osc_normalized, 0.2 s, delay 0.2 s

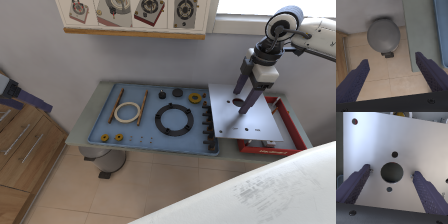R 398 -402 116, 0 0 -100, -91 41 0, 87. L 591 285 144, 28 -14 -95, -44 -90 0, 93. Base. Head -20 52. Camera 141 -26 519, 58 -21 -79, -34 -94 0

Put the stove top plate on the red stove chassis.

[-0.078, -0.170, 0.004, -0.003, 0.005, -0.005, -0.21, 0.000, 0.000, 0.000, 0.000, 0.000, 0.000, -0.46, 0.000, 0.000, 0.000, 0.000, 0.000]
